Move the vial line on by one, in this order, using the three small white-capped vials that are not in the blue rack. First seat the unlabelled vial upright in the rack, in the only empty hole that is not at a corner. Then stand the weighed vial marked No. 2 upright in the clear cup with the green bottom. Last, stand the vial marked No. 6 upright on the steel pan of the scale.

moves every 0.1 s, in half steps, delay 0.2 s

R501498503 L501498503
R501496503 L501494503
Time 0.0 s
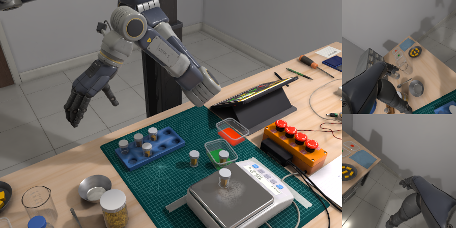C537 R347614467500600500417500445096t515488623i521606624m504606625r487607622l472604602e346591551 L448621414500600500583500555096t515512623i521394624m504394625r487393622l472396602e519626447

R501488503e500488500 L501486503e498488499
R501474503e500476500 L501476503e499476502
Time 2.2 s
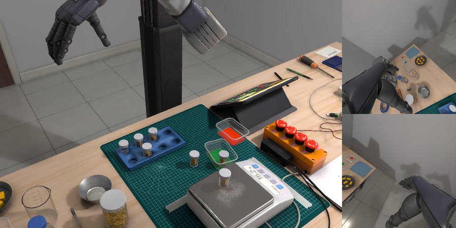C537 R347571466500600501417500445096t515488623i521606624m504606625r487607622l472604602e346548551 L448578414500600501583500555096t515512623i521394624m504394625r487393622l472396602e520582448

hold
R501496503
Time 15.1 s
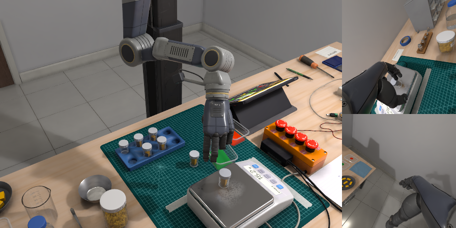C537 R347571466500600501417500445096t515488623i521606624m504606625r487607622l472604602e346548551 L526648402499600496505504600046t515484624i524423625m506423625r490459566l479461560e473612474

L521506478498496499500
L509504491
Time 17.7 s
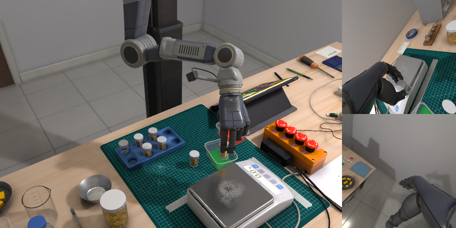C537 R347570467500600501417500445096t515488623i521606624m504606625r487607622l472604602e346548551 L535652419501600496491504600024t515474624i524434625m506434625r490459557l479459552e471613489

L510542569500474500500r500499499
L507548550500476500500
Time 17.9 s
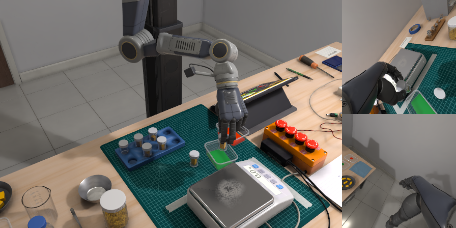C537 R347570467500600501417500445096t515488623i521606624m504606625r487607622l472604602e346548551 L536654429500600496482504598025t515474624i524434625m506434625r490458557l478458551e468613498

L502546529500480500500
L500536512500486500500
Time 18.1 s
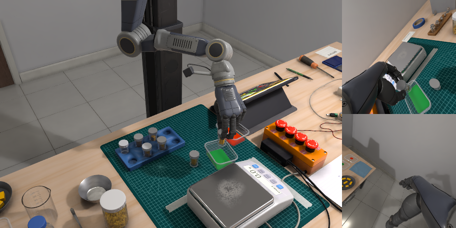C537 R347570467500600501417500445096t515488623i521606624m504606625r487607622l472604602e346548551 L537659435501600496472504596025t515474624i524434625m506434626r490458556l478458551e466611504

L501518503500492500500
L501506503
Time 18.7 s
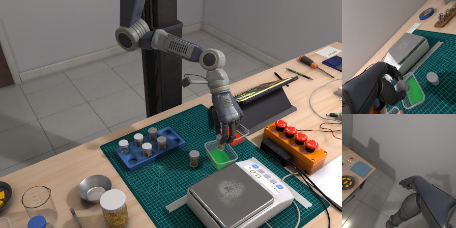C537 R347570467500600501417500445096t515488623i521606624m504606625r487607622l472604602e346548551 L537666438501600497463503593025t514474624i524434625m506434626r490457556l478458551e466611507

L501542498
L502542501
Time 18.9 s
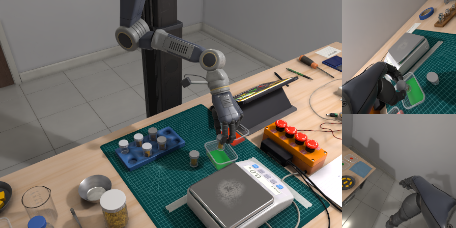C537 R347570467500600500417500445096t515488623i521606624m504606625r487607622l472604602e346548551 L537668438501600497463503593025t514474624i524434625m506434626r490457556l478458551e466611507

L502534501
L502526501t501493499i500503500m500504499
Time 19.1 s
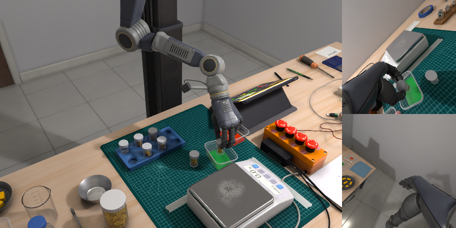C537 R347570467500600501417500445096t515488623i521606624m504606625r487607622l472604602e346548551 L537673438501600497463503593025t514474624i524434625m506434626r490457556l478458551e466611506

L499514502t500498500i500501500m500501500
Lt500501500i500499500m500499500
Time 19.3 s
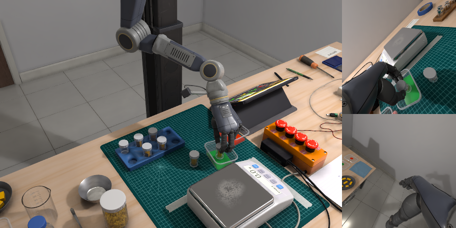C537 R347570467500600501417500445096t515488623i521606624m504606625r487607622l472604602e346548551 L537677437501600497463503593025t514474624i524434625m506434626r490457556l478458551e466611505

L501500503t500502500i500498500m500498500
Lt500503500i500496500m500496500
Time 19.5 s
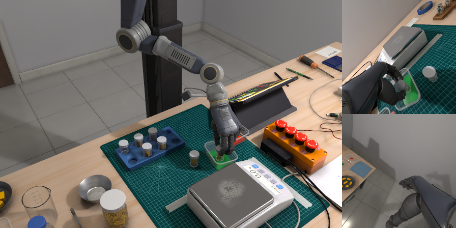C537 R347570467500600501417500445096t515488623i521606624m504606625r487607622l472604602e346548551 L537677437501600496463504593026t514475624i524433626m506434626r490457556l478458551e466611505

Lt500504500i500495500m500495500
Li500495500m500494500r500500503l500501504
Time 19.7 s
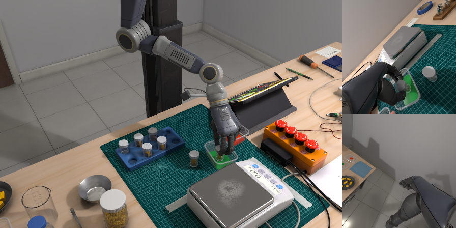C537 R347570467500600500417500445096t515488623i521606624m504606625r487607622l472604602e346548551 L537677437501600497463504593029t514476624i524432626m506432626r490457556l478458551e466611505

Lt501502500m500496500r500501504l500501503
Lm500498499r500502507l501502506
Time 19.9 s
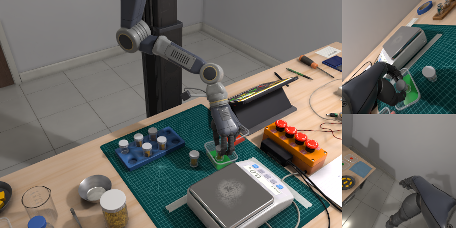C537 R347571467500600501417500445096t515488623i521606624m504606625r487607622l472604602e346548551 L537678437501600497463503593034t514478624i524429626m506429626r490457556l478458551e466611505

Lr500501504l500501503
Lr500499504
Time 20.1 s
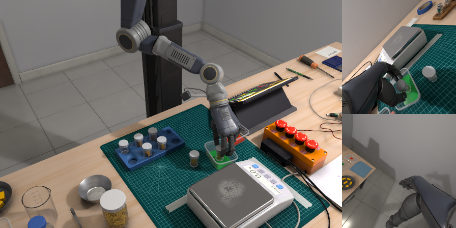C537 R347570467500600501417500445096t515488623i521606624m504606625r487607622l472604602e346548551 L537678437501600497463503593038t515479624i524427626m506426626r490458559l478459554e466611505

Lr500500502l500500502
Lr500500502
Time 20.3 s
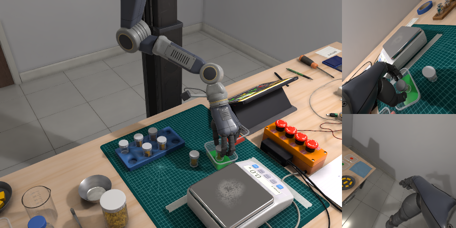C537 R347570467500600501417500445096t515488623i521606624m504606625r487607622l472604602e346548551 L537678437501600497463503593038t515479624i524427626m506426625r490459562l478460556e466611505

hold
Lm500501500r500501501l501500502
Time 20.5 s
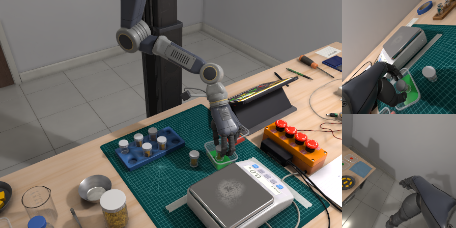C537 R347570467500600501417500445096t515488623i521606624m504606625r487607622l472604602e346548551 L537678437501600497463503593038t515479624i524427626m506426625r490459564l478461558e466611505

L501498503r500501501
L499484502
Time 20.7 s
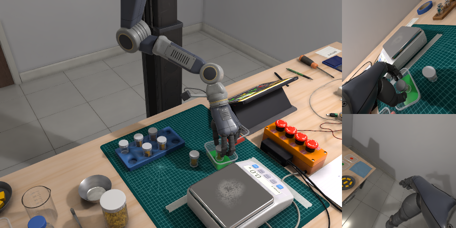C537 R347570467500600501417500445096t515488623i521606624m504606625r487607622l472604602e346548551 L537678437501600497463504593038t515479624i524427626m506426625r490459565l478461558e466611505

L497466501500502500500t500504500i500496499m500496500r500500501
L491448500
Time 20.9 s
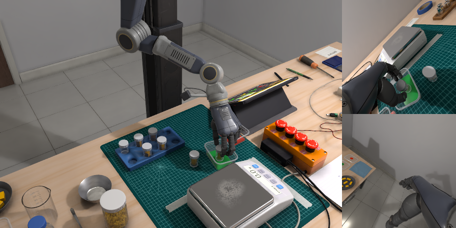C537 R347570467500600501417500445096t515488623i521606624m504606625r487607622l472604602e346548551 L537676438501600497463503593038t515479624i524427626m506427625r490460565l479461559e466611506

L479440497500502500500i500497500
L450454491
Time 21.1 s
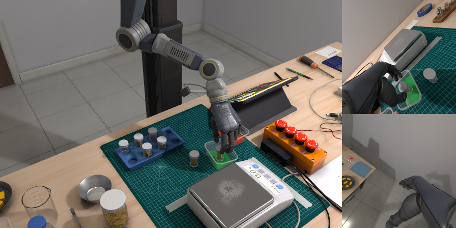C537 R347570467500600501417500445096t515488623i521606624m504606625r487607622l472604602e346548551 L536671437501600497464504593043t515482624i524424625m506424625r490460566l479461560e466611508

L428474486500502500500
L426496485
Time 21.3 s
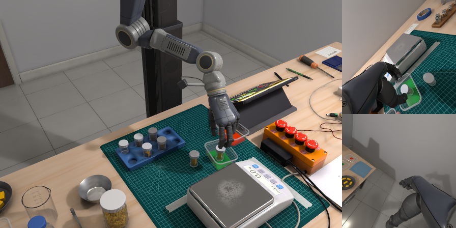C537 R347570467500600501417500445096t515488623i521606624m504606625r487607622l472604602e346548551 L531665436501600497465503593045t515483624i524423625m506423625r490460566l479461560e465609513

L435514485499502502500e488486530
L456522489499502502500
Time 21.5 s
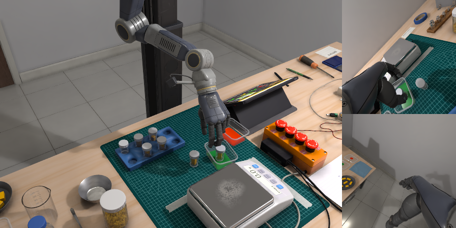C537 R347570467500600501417500445096t515488623i521606624m504606625r487607622l472604602e346548551 L522664434502600497465503594045t515483624i524423625m506423625r490460566l479461560e464607519

L475522495500502500500
L491514500
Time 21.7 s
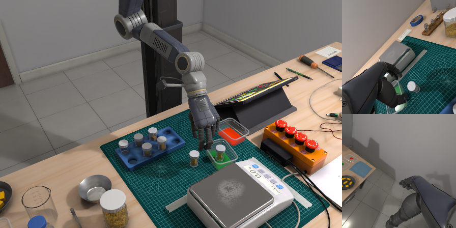C537 R347571467500600501417500445096t515488623i521606624m504606625r487607622l472604602e346548551 L517667433501600497466504594045t515483624i524423625m506423625r490460566l479461560e463606520

L499506502
hold
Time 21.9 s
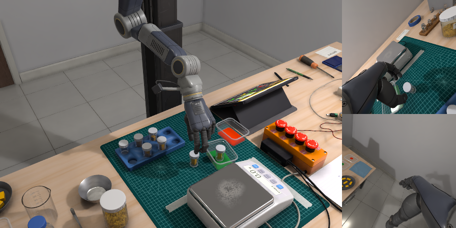C537 R347571467500600501417500445096t515488623i521606624m504606625r487607622l472604602e346548551 L515669432501600497466503594045t515483624i524423625m506423625r490460566l479461560e463605521

hold
L502520501
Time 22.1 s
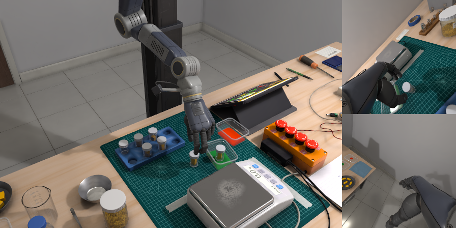C537 R347570467500600501417500445096t515488623i521606624m504606625r487607622l472604602e346548551 L515669432501600497466503594045t515483624i524423625m506423625r490460566l479461560e463605521

L500540500t500495500i500505500m500504500
L501542498t500487500i500512500m500511500
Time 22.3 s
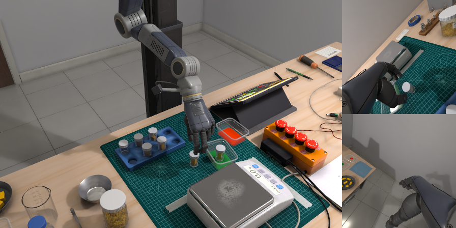C537 R347570467500600500417500445096t515488623i521606624m504606625r487607622l472604602e346548551 L515671432501600497466503594045t515483624i524423625m506423625r490460566l479461560e463606520

L502534501i500512500m500511500
L504518502t500499500i499501500m501500500
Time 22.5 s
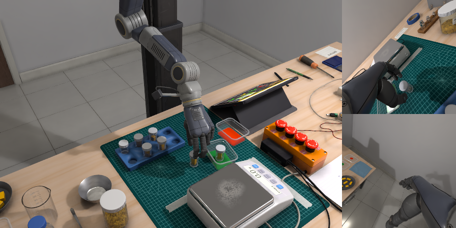C537 R347570467500600500417500445096t515488623i521606624m504606625r487607622l472604602e346548551 L515676432501600497466503594037t515479624i524428626m506427625r490460566l479461560e464606520

Lt501495499i499503499m500501499r500500499l500500499
L501502503t501490497i499505498m500504498r500500497l500500497
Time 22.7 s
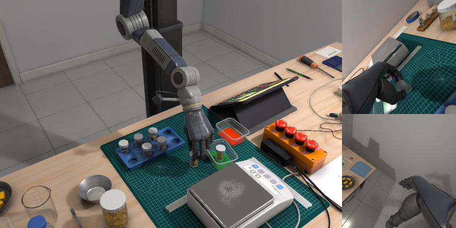C537 R347570467500600501417500445096t515488623i521606624m504606625r487607622l472604602e346548551 L515678432501600497466504594027t515474624i524432626m506431625r490460566l479461560e465606519

Lt501486496i499508498m499507498
Lt501490498i499506499m500505499r500500497
